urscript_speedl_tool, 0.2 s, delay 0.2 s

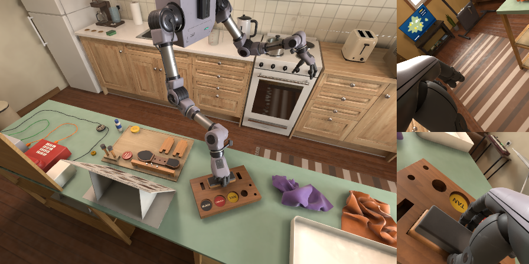R 106 837 482, -2 100 -2, 28 -1 -96, 38, tips 14 17 124, 23 70 125, 5 71 125, -12 43 56, -28 40 52. L 667 636 1125, 0 100 0, -79 0 62, 96, tips 15 12 123, 26 -105 124, 5 -106 125, -16 -106 122, -40 -102 103. Base. Camera 892, -1 72 69, 100 1 0

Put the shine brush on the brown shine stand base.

speedl(in_tool([0.000, 0.000, 0.000, 0.00, 0.00, 0.00]), a=5) # right
rq_move(107) # right
set_thumb([0.002, -0.024, 0.000]) # right
set_index([0.003, 0.042, 0.000]) # right
set_middle([0.000, 0.028, 0.000]) # right
set_ring([-0.001, -0.010, 0.024]) # right
set_little([0.001, -0.008, 0.021]) # right
speedl(in_tool([0.000, 0.000, 0.000, 0.00, 0.00, 0.00]), a=5) # left
rq_move(0) # left
set_thumb([0.000, 0.000, 0.000]) # left
set_index([0.000, 0.000, 0.000]) # left
set_middle([0.000, 0.000, 0.000]) # left
set_ring([0.000, 0.000, 0.000]) # left
set_little([0.000, 0.000, 0.000]) # left
set_base([0.000, 0.000, 0.00])
